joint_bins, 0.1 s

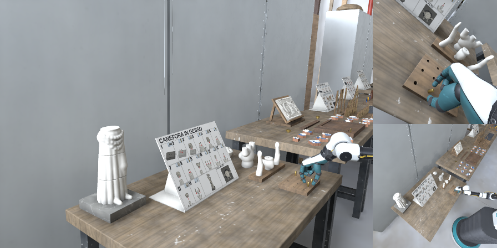R joints -7 32 101 13 -57 31, 414 -426 42, 0 0 -100, 94 -34 0, 12, tips 15 28 124, 15 66 125, 6 43 75, -10 40 67, -21 39 60. Torso joints 358. Base. Camera 523 937 585, 32 -92 -22, -94 -33 1

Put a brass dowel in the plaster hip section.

128 128 128 128 128 128 32 128 128 128 128 128 128 128 128 128 128 128 128 128 128 128 128 128 128 128
